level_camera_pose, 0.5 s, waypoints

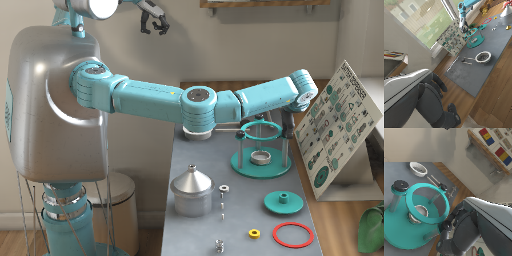R 258 736 1416, 0 100 0, 2 0 100, 13, tips 17 25 107, 18 62 108, 6 44 74. L -157 592 1976, -1 100 0, -95 -1 30, 20, tips 17 -23 106, 17 -71 108, 6 -44 74. Base. Camera 865, -1 45 89, 100 3 0
R565684604500600500502500600013t500500500i500500500m500500500 L461648744499600500405499530020t500500500i500500500m500500500 B500500500

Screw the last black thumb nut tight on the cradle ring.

R564684603500600500579500561000t501507498i501496497m500500495 Li500500501
